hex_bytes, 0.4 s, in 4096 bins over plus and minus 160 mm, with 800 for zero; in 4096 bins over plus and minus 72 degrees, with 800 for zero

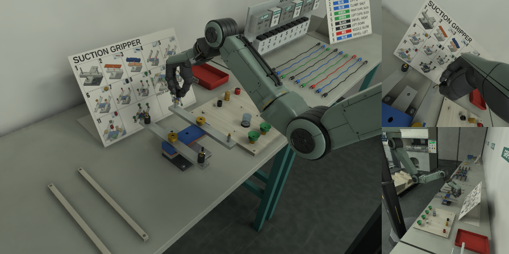R -8 518 836, -1 100 2, -71 -2 70, 9, tips 19 41 148, 31 68 150, 8 69 149, -14 51 68. Base. Camera 669, 4 62 78, 100 -6 0

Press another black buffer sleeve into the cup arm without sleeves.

84982286C7FA7FF801FFF800800800800800800800800800800800800800800800
